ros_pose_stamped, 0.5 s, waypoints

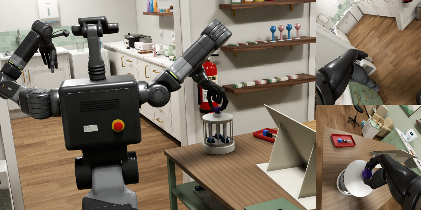R 261 -526 1093, 0 -1 -100, -43 -90 1, 26, tips 11 26 124, 25 65 125, 7 68 125, -10 43 56, -22 41 51. L 470 218 1310, 0 0 -100, -100 0 0, 96, tips 15 12 123, 21 -106 124, 4 -106 125, -13 -107 122, -28 -104 102. Base. Camera -1632 -53 1625, 96 -10 -25, -12 -99 -7
right_pose: {position: {x: 0.2609, y: -0.5261, z: 1.0926}, orientation: {x: 0.976, y: -0.218, z: 0.003, w: 0.004}}
right_gripper: {position: 0.0260}
right_thumb: {thumb_x: 0.0112, thumb_y: 0.0256, thumb_z: 0.1239}
right_index: {index_x: 0.0247, index_y: 0.0651, index_z: 0.1250}
right_middle: {middle_x: 0.0067, middle_y: 0.0681, middle_z: 0.1254}
right_ring: {ring_x: -0.0098, ring_y: 0.0433, ring_z: 0.0556}
right_little: {little_x: -0.0219, little_y: 0.0415, little_z: 0.0506}
left_pose: {position: {x: 0.4698, y: 0.2178, z: 1.3098}, orientation: {x: -0.707, y: 0.707, z: 0.000, w: 0.001}}
left_gripper: {position: 0.0960}
left_thumb: {thumb_x: 0.0150, thumb_y: 0.0120, thumb_z: 0.1231}
left_index: {index_x: 0.0211, index_y: -0.1056, index_z: 0.1242}
left_middle: {middle_x: 0.0040, middle_y: -0.1062, middle_z: 0.1253}
left_ring: {ring_x: -0.0126, ring_y: -0.1069, ring_z: 0.1215}
left_little: {little_x: -0.0282, little_y: -0.1044, little_z: 0.1022}
base: {forward: 0.0000, left: 0.0000, turn_left: 0.000}

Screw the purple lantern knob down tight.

right_pose: {position: {x: 0.2589, y: -0.5265, z: 1.0926}, orientation: {x: 0.968, y: -0.249, z: -0.003, w: 0.003}}
right_gripper: {position: 0.0115}
right_thumb: {thumb_x: 0.0194, thumb_y: 0.0551, thumb_z: 0.1139}
right_index: {index_x: 0.0218, index_y: 0.0513, index_z: 0.1208}
right_middle: {middle_x: 0.0057, middle_y: 0.0516, middle_z: 0.1186}
right_ring: {ring_x: -0.0099, ring_y: 0.0428, ring_z: 0.0557}
right_little: {little_x: -0.0216, little_y: 0.0415, little_z: 0.0505}
left_pose: {position: {x: 0.4692, y: 0.2179, z: 1.3098}, orientation: {x: -0.707, y: 0.707, z: 0.001, w: -0.001}}
base: {forward: 0.0000, left: 0.0000, turn_left: 0.001}
